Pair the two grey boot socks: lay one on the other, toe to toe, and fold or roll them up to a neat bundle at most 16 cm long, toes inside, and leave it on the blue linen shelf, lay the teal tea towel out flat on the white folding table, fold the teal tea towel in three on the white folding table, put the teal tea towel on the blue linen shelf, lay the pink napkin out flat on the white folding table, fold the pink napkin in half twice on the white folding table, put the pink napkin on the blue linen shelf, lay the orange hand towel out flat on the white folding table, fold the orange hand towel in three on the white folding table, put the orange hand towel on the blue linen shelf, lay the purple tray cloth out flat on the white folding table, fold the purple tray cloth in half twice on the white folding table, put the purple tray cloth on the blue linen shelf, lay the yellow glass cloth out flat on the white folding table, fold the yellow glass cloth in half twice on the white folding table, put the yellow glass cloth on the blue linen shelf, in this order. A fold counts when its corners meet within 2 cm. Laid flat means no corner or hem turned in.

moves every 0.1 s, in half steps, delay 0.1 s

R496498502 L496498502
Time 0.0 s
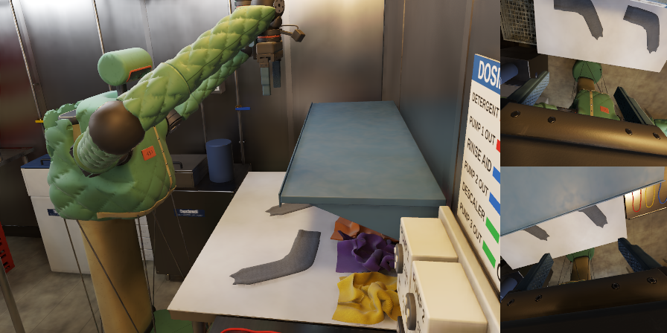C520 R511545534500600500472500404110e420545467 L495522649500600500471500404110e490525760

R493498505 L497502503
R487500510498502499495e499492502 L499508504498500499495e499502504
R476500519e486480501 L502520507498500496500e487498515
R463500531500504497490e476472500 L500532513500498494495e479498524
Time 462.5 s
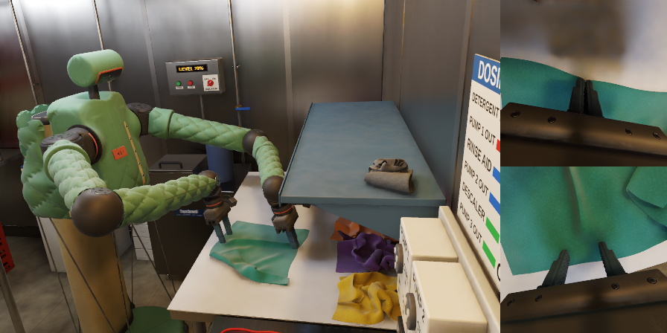C520 R464681574521597492464500407050e398596470 L524681551526596489463500407003e494624682

hold
R499504502500502500492
hold
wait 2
R499504502498500499495
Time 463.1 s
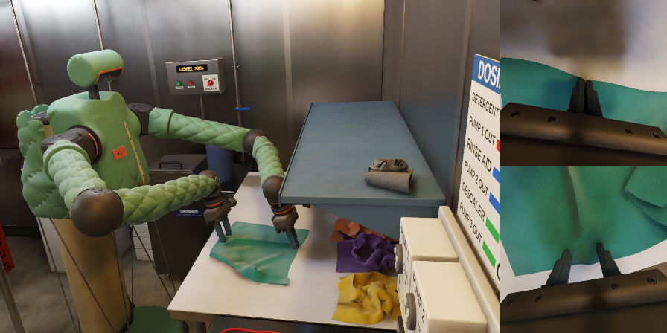C520 R464681574521598492463500407042e398596470 L524681551526596489463500407003e494624682

hold
hold
hold
R497504503499500502494
hold
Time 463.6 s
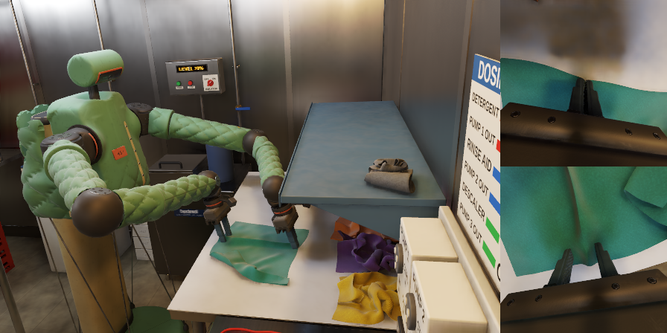C520 R464681574521597491463500407037e398596470 L524681551526596489463500407003e494624682

hold
hold
R499504502500498500495
hold
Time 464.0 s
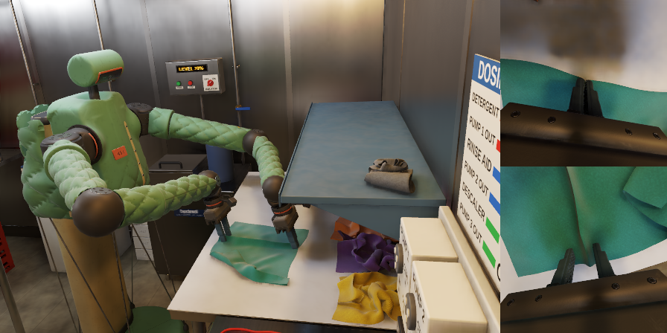C520 R464681574521597491463499407027e398596471 L524681551526596489463500407003e494624682

hold
hold
R499504502500500500494
hold
hold
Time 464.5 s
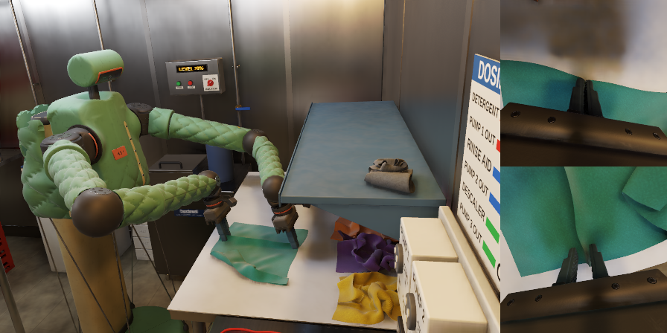C520 R464681574521597492464500407021e398596470 L524681551526596489463500407003e494624682

hold
R497504503499500502495
hold
hold
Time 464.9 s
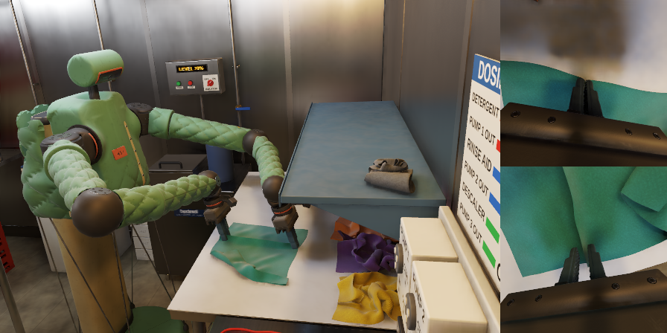C520 R464681574520598491464499407016e398596470 L524681551526596489463500407003e494624682

R499506502
R499504502500500500494
hold
hold
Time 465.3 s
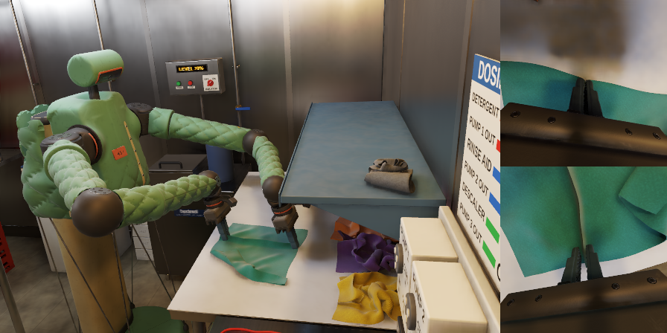C520 R464681574520598492464500407010e398596470 L524681551526596489463500407003e494624682

hold
R499504504500500500497
hold
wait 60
R498492506 L498492506500500497500
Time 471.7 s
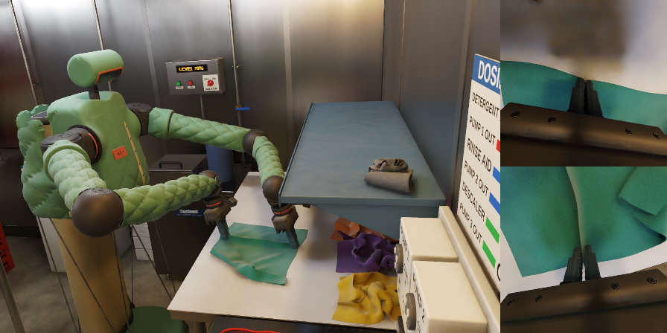C520 R464681574520598492464500407006e398596470 L524681551526596489463500407003e494624682

R498480509 L498478509497498495500
R498462512498498499495 L497458516495498490500
R496446517 L495440522495496488500
R491436523500496500500 L492434525496496486500
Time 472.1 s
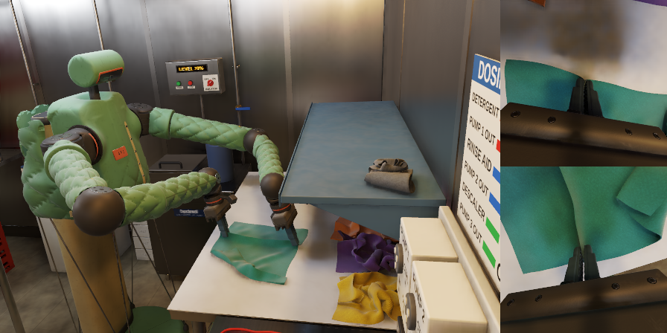C520 R464678575521597491464499407005e398594471 L524677552530595488464499407003e495622685

R489436525500496500500 L494436529498496487500e507472519
R492438525500496500500 L495440530496496489500
R494446526 L498446533497496492500
R495444530500496500500e518470513 L500450537498496493500
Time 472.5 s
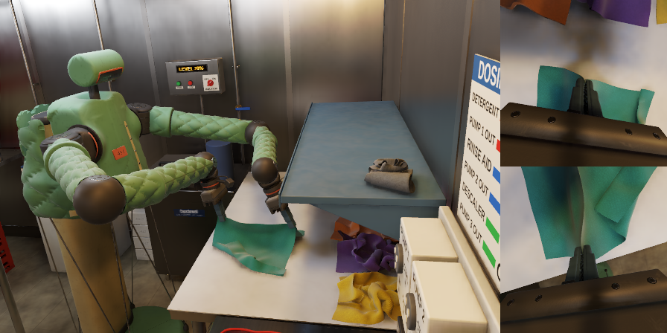C520 R463664580521597492467499406002e400587472 L523663558539591486467500406003e497616692

R496442536500496500500 L500446540498496493500
R496442539500496500500 L499442544498496493500
R497444540500496500500 L498442548498496493500e504476535
R497442540500496500500 L503442549497496495500
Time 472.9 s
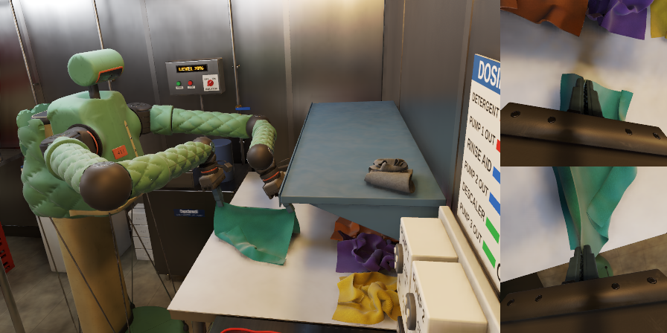C520 R462652586521597493469500405002e404580475 L523652566544588486469500405003e498611700

R497438540500496500500 L504442548497496495500
R500446540499496502500 L505446546500496494500
R503450539500496500500e528474526 L505446546501496496500
R503452539500496500500 L508446549500496497500
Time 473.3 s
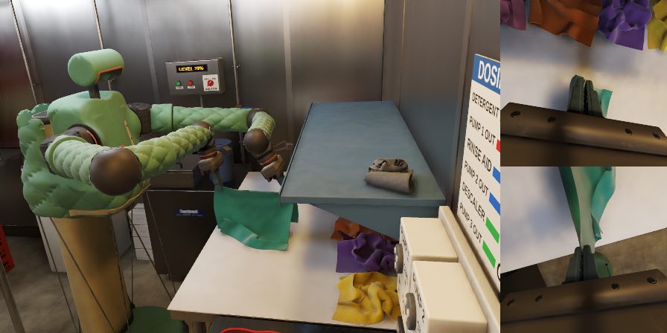C520 R462640594521597493472499404002e410573480 L524640576549586486472500404003e498605709

R505446541500496500500 L510446550498498496500e499474541
R508442543 L510446556498498496500
R512440544500498500500e530470533 L510442559498496496500
R515440550500496500500 L510442556
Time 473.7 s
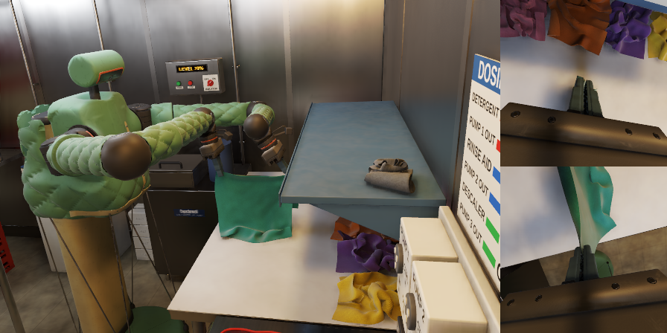C520 R464629603522597494474500403002e416566487 L526629587552584486474500403003e498598720

R514440554 L513438556500498497500
R513442556500498500500 L512440557500496497500
R511446552500498500500 L510446553500496497500
R509450547500496500500 L509448547500498497500
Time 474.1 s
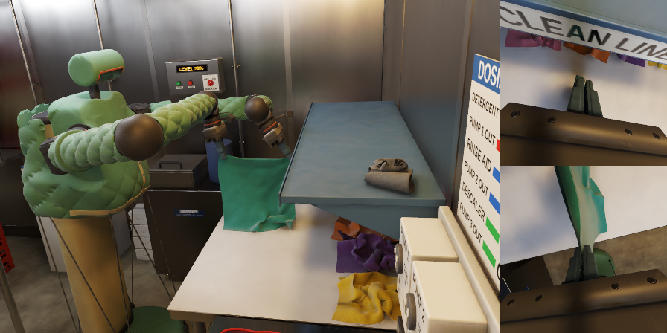C520 R467617614522597494476499403002e423558496 L529617599554583487476500403003e496593730

R505456544e521478537 L509452542500498497500
R503462534 L507460535500498497500e493484523
R501466527501498498500 L505470528
R501474517 L503474521
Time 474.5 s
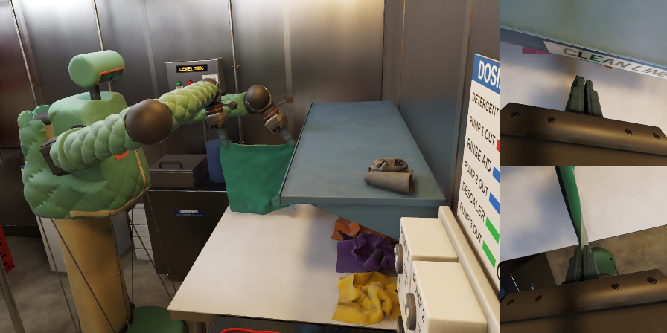C520 R469608623522597494477499403002e427551505 L531608608555582487478499403003e494589738

R501486508 L501486511501498498500
R499492502 L499490504
hold
hold
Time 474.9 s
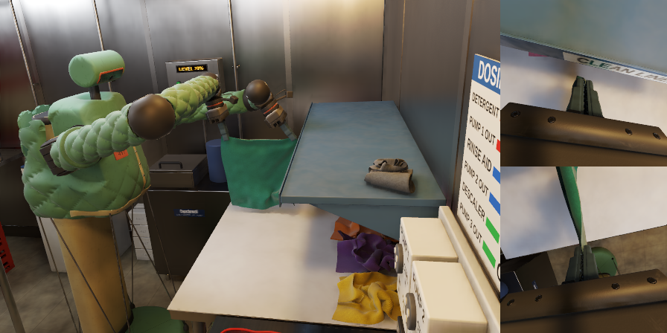C520 R470604626522597495478500402002e428549507 L532604612556582488479500402003e494587741

hold
hold
hold
L497498497
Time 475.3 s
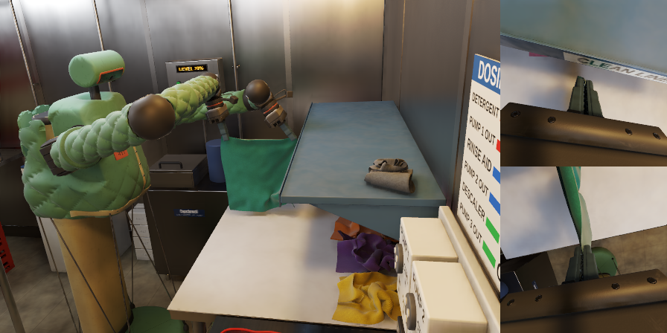C520 R470604626522597495478500402002e428549507 L532604612556582488479500402003e493587741

R495496496 L497498495
hold
hold
hold
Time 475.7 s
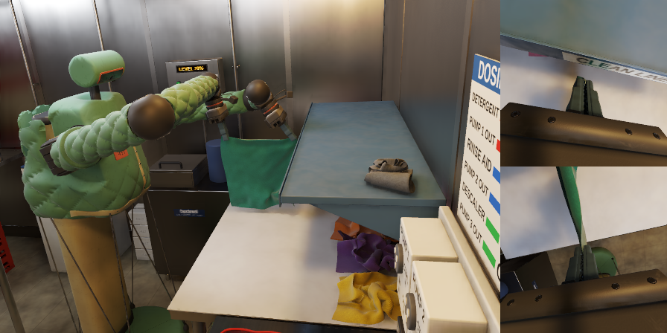C520 R469604626522597495478500402002e428549507 L532604612556582488479500402003e494587741

hold
hold
hold
hold
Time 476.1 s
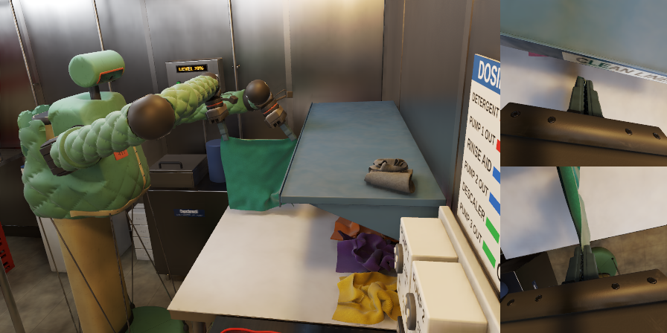C520 R469604626522597495478500402002e428549507 L532604612556582488479500402003e494587741

hold
hold
hold
hold
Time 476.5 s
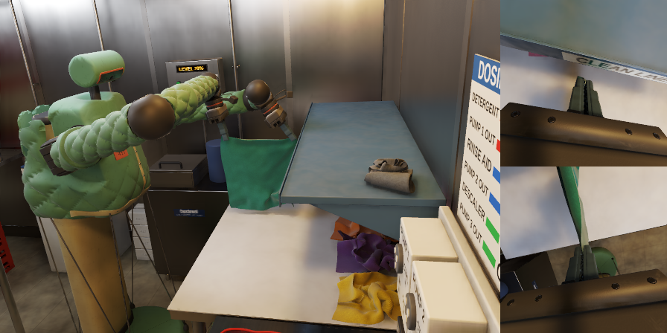C520 R469604626522597495478500402002e428549507 L532604612556582488479500402003e494587741

hold
hold
hold
hold
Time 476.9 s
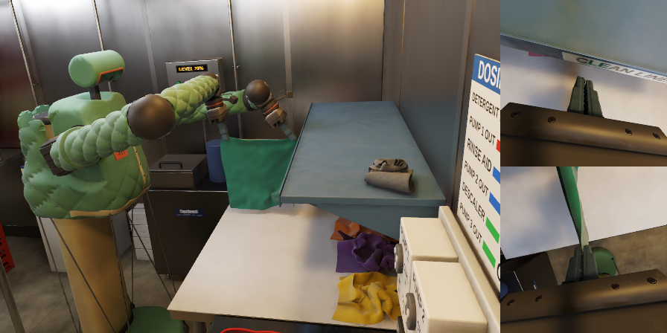C520 R469604626522597495478500402002e428549507 L532604612556582488479500402003e494587741

hold
hold
R497504495 L495502493
R498510487 L495508488
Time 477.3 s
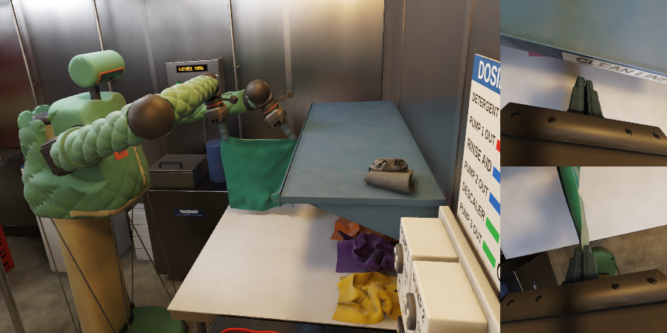C520 R469604626522597495478500402002e428549507 L532604612556582488479500402003e494587741

R495518478 L493516478
R495524472 L492522469498502499500
R493528468 L490526465
R495526469 L492524469
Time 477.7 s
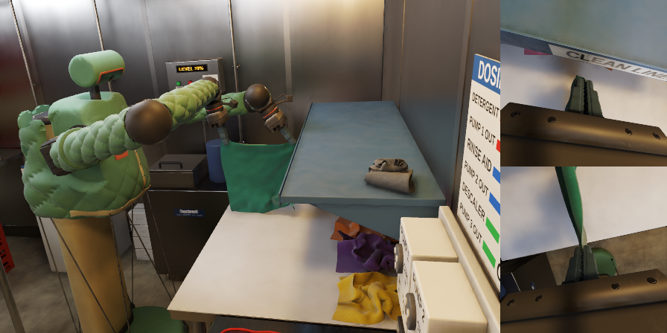C520 R469608622522597495478500402002e426553503 L531608607556582487478500402003e495589737

R495524469 L491524471
R493524468499498502500 L492526469
R493526468 L492524469502500501500e508514462
R493526465500500500500 L490524465500500503500
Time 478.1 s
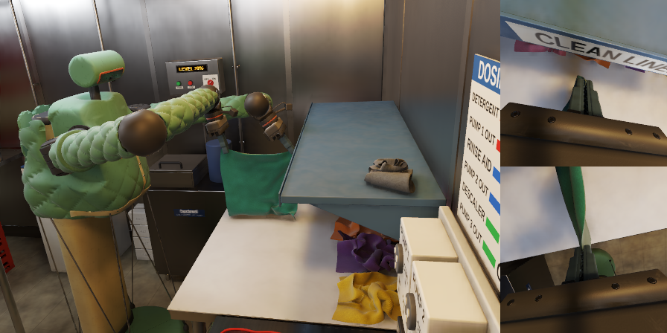C520 R469614615522597495479500402002e423557497 L530614601556582487478499402003e496592732

R491526464 L491524461500500503500
R488526461 L490528460500500503500
R488526461e472524468 L490528460500500503500
R489524464 L491528464500500503500e505514457
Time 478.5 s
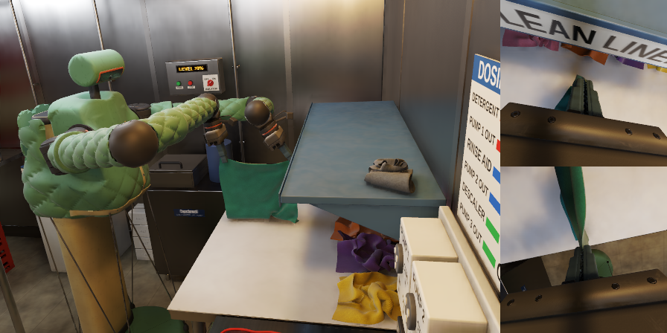C520 R467621607522598495479500402002e418562490 L529620593554583487478500402003e497595724

R489526467 L490526465500500503500
R490526468 L490522468500500503500
R492526469 L489526470502500504500
R492526469 L490528468
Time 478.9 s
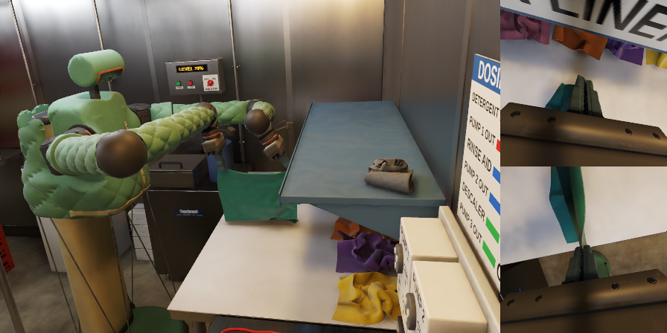C520 R466627599522597495479500402002e412566484 L527627585552584488478500402003e498597716

R490530468 L489532467500500503500
R489532467 L490534468499500504500
R489536467 L490534468499500504500
R490536468499500502500 L490532468500500503500e500520460
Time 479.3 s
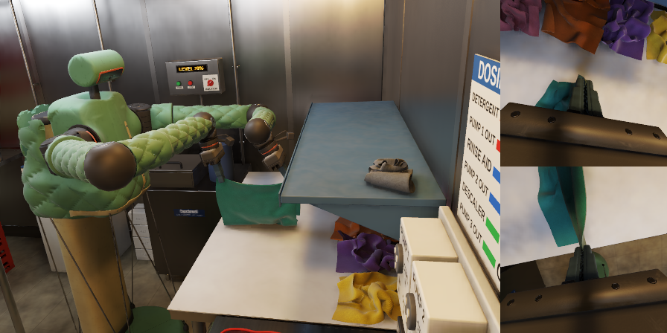C520 R464634591522598495479500402002e406571478 L526634577550586489478500402003e499602709

R492536469 L489534470502500504500
R494534474 L491534471
R492532475502500501500e477522483 L494534474500500503500
R491530477 L492530475499500504500
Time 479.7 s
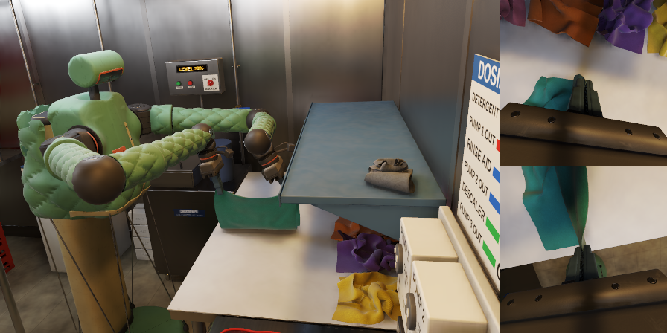C520 R463643584521598495479499402002e400577473 L524642570547587489478500402003e499605702

R493522481 L491522479
R493520484 L492520485500500503500
R495512490 L493512489
R495506496 L497506495
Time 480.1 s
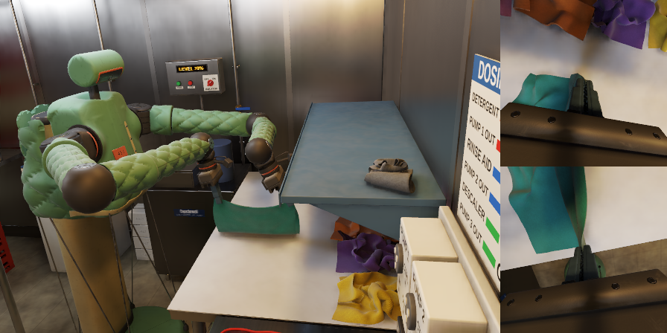C520 R461649579520598496479500402002e395580470 L523648565545589489478499402003e498609697

hold
hold
L497496503
R499496502
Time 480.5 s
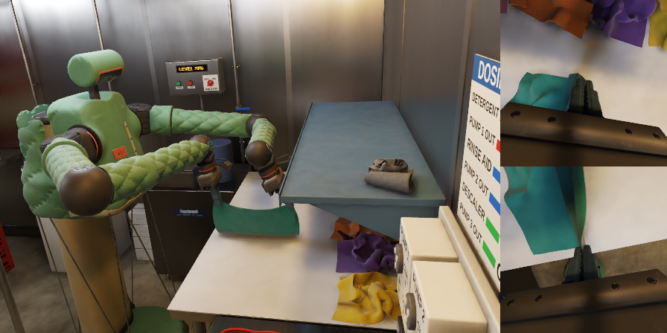C520 R461650578520598495479500402002e394581469 L523650564545589489478499402003e498609696

hold
hold
R500496506 L499496504
L500496506
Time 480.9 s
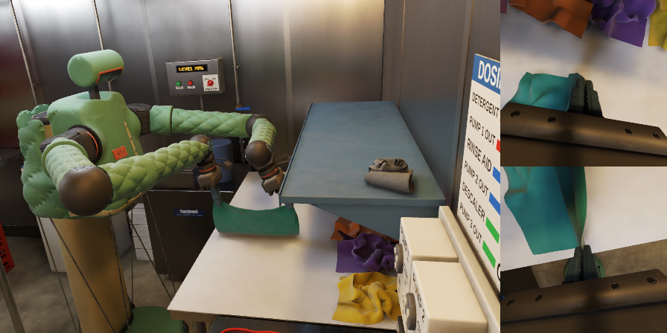C520 R461650578520598495478500402002e394581469 L523650564545589490478499402003e498609696

hold
R499498504
hold
hold
R498498509 L501498508
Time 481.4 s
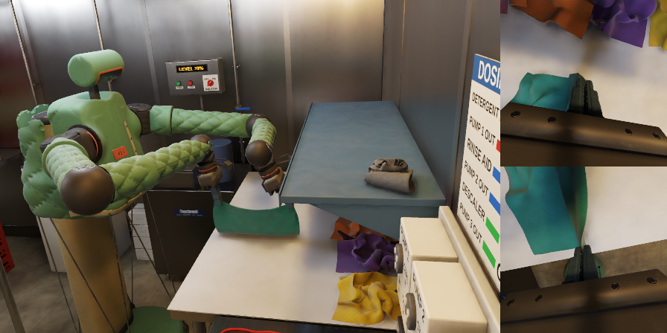C520 R461650579520598495479500402002e395581469 L523650564545589489478499402003e498609696

R500500516 L501500514502502501500
R503504524499500502500 L502504520
R507504529 L502506523
R504506532 L504506527
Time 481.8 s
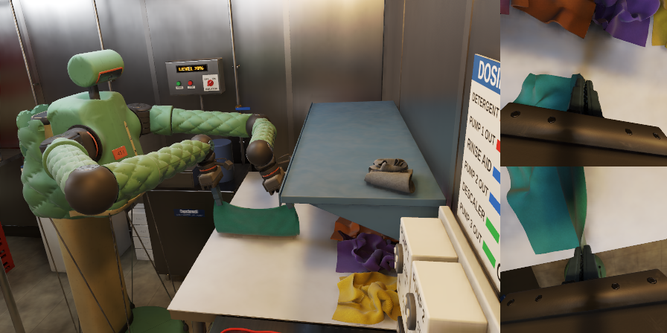C520 R462650581520598495478500402002e398581471 L523650566544589490477500403003e498610698

R502506531498500499500 L504504527499502502500e500504518
R502506531497502500500 L504504527496502502500
R506506534494502500500 L505504528496504502500
R506508536493502502500 L505506531495504503500
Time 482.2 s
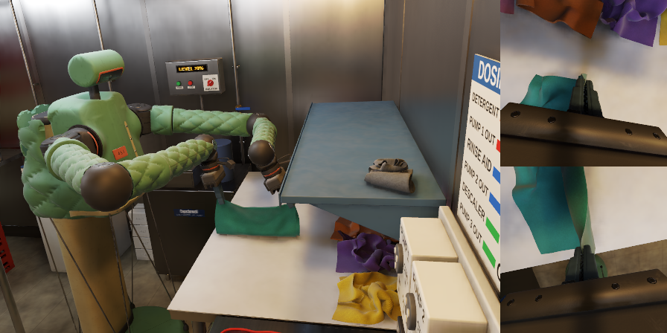C520 R463652587520598494478498403002e405581476 L524652571543589488477499403003e498610704

R506510536490502502500e551498538 L505508531492504503500
R504510535490504502500 L505512531492506503500
R501510533490504502500 L502512531492506503500
R501514527490502502500 L501512527492506503500
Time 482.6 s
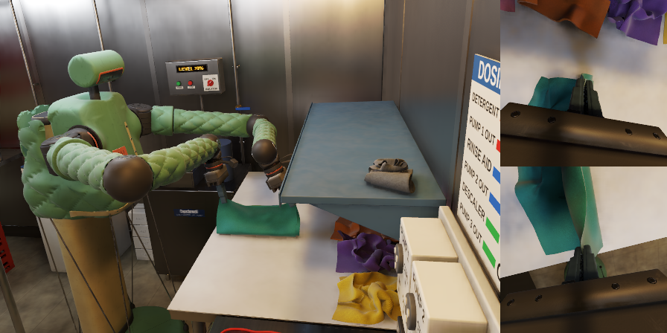C520 R465655595518598487475492403002e416580484 L526655578541590482473493404003e497614713

R502520525492502501500 L499516523492506503500
R502522525490504502500 L500520524492506503500
R500522524490504502500 L502522523492506506500e491522532
R502524523490504502500 L503524524491504508500
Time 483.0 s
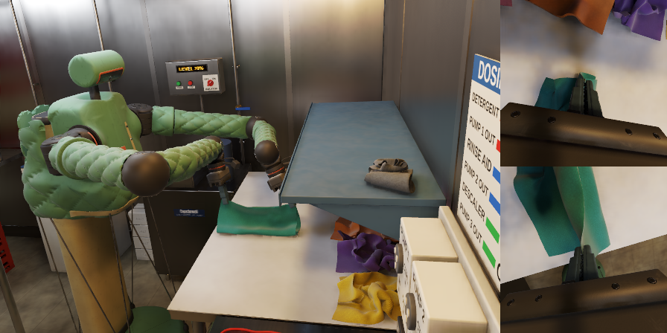C520 R465659600516597480473485405002e425581492 L526659583537589475469487406003e495618722

R502524523489504504500 L502524523491506508500
R503522521489502504500 L502524523490506505500
R502522520487502502500 L502520520490506505500
R500522518487504502500 L500520518491506508500
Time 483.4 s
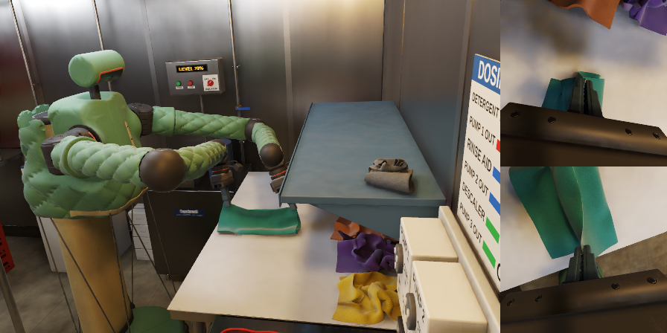C520 R466665605513595472471477407002e433583501 L527665588532589468466479408003e493623730

R499520517487504502500 L497518516491506508500
R499520517489504504500 L498520514489504507500
R498518514489504504500 L501518514489504507500
R500516513487502502500 L501518511489506507500
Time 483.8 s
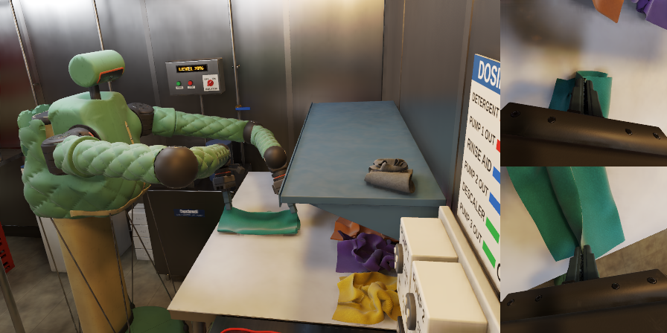C520 R467670609510592463469468410002e440585510 L528669592525588460464470412003e490628738

R502514510489502501500 L499514510490506505500e491514513
R499510507493502502500 L498512506493504505500
R497506503496502502500 L497508503
R496502502 L497504500499500502500
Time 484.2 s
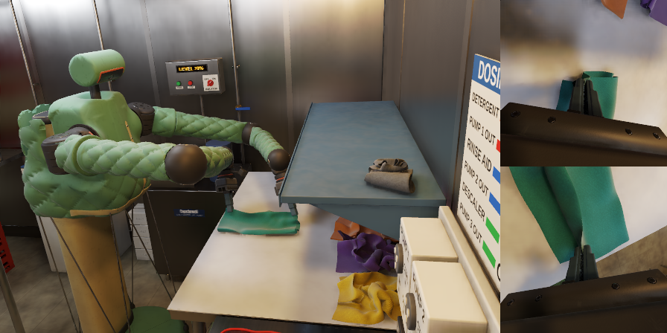C520 R467674611507590456468460414002e444586517 L528673594520586453462462415003e488630742

R497498500 L497498500
hold
hold
hold
hold
